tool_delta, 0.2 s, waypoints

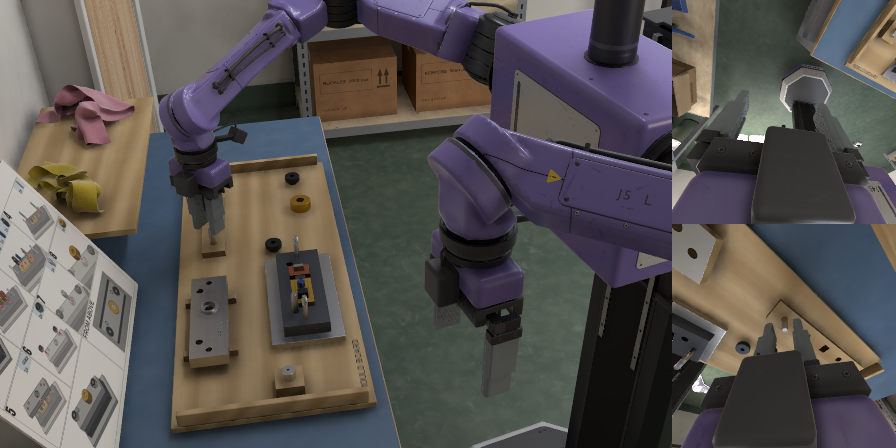R -256 767 1128, 0 100 0, -85 0 53, 27. L 107 568 594, 0 100 0, -35 0 94, 94. Base. Camera 837, -3 57 82, 100 5 0

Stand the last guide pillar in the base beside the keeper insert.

R499500512 L499499500 B500500500
